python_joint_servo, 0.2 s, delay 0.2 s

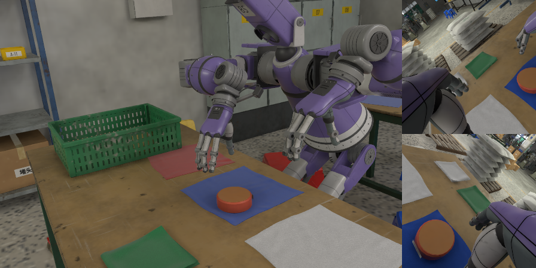R joints 129 -1 -86 86 -119 77 -117, 528 189 108, -1 0 -100, 89 46 -1, 96, tips 15 -12 123, 21 106 124, 4 106 125, -13 107 122. L joints 121 93 -60 106 94 -77 6, 464 438 201, 0 0 -100, -99 14 0, 96, tips 15 12 123, 21 -106 124, 4 -106 125, -13 -107 122. Torso joints 274. Camera 988 913 471, -46 -83 -32, -86 51 -7
right.servo_j([2.248, -0.021, -1.494, 1.503, -2.080, 1.337, -2.045])
right.gripper.move(0.096)
right.move_thumb(0.015, -0.012, 0.123)
right.move_index(0.021, 0.106, 0.124)
right.move_middle(0.004, 0.106, 0.125)
right.move_ring(-0.013, 0.107, 0.122)
left.servo_j([2.120, 1.621, -1.055, 1.845, 1.638, -1.352, 0.103])
left.gripper.move(0.096)
left.move_thumb(0.015, 0.012, 0.123)
left.move_index(0.021, -0.106, 0.124)
left.move_middle(0.004, -0.106, 0.125)
left.move_ring(-0.013, -0.107, 0.122)
torso.move(0.274)

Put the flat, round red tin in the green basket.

right.servo_j([2.236, -0.225, -1.519, 1.266, -2.098, 1.284, -2.078])
right.move_ring(-0.013, 0.106, 0.122)
left.servo_j([2.120, 1.621, -1.055, 1.845, 1.639, -1.351, 0.103])
